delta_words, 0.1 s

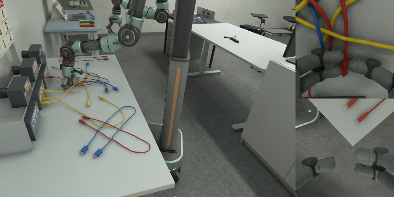R -216 413 1507, -9 100 0, -92 -8 38, 24, tips 0 -21 130, 12 20 130, -12 20 131. L -430 578 1023, -24 96 14, -8 12 -99, 6, tips 0 13 129, 12 -10 131, -12 -11 131. Base. Camera 580, 2 53 85, 100 -5 0

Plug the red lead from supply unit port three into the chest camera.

R right 0 tipaway 0t500500500i500500500m500501500 L down 1 near 1 tipaway 0 close 6t500484489i500512492m500514492 B500500500
